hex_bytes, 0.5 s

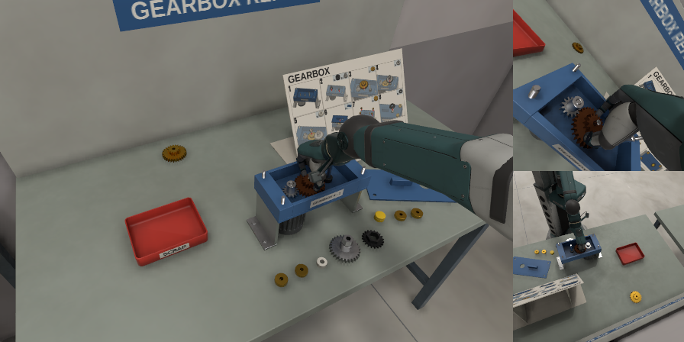R 142 563 569, 9 100 5, -46 0 89, 22, tips 15 21 125, 15 73 125, 6 43 74. Base. Camera 699, 2 69 73, 100 -3 0

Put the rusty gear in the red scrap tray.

800800800800800800FB08209547998296B379D8008007D8800800800
